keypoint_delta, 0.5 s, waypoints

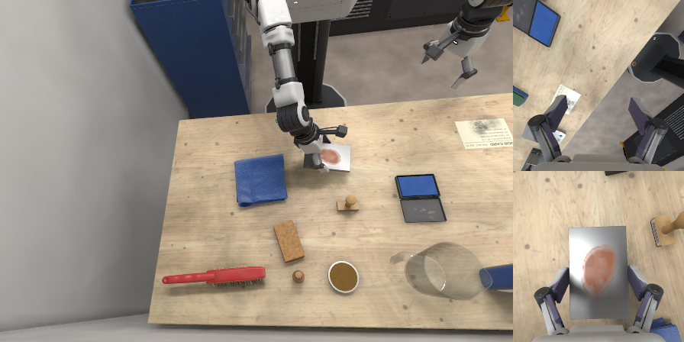R 119 747 394, 46 88 -8, -18 0 -98, 90. L 401 567 519, 0 100 1, -50 -1 87, 96. Camera 804, -12 90 43, 99 13 0

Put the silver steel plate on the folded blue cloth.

R411492506517500403424501484 L500500501499499500499499500
